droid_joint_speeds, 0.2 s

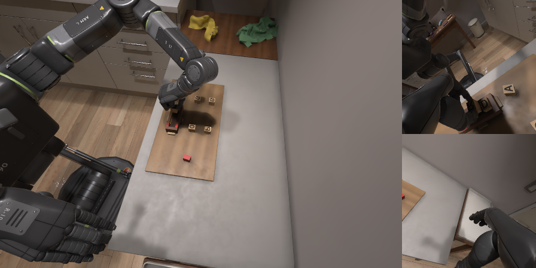R joints 132 32 -84 119 -92 95 -93, 421 -62 252, 0 0 -100, 100 0 0, 96, tips 15 -12 123, 21 106 124, 4 106 125, -13 107 122, -28 104 102. L joints 128 54 -127 89 -50 106 39, 410 354 79, 0 -1 -100, 98 18 0, 10, tips 15 -29 124, 15 -62 125, 7 -45 63, -10 -42 56, -22 -42 51. Torso joints 180. Camera 636 -21 638, -14 46 -87, 95 32 2

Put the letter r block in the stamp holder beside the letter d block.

[0.00, 0.00, 0.00, 0.00, 0.00, 0.00, 0.00, 0.00, 0.000, 0.000, 0.000, 0.000, 0.000, 0.000, 0.000, 0.000, 0.000, 0.000, 0.000, 0.000, 0.000, 0.000, 0.000, -0.10, -0.01, 0.00, -0.01, -0.05, -0.09, -0.03, 1.00, 0.000, 0.000, 0.000, 0.000, 0.000, 0.000, 0.000, 0.000, 0.000, 0.000, 0.000, 0.000, 0.000, 0.000, 0.000, 0.000]
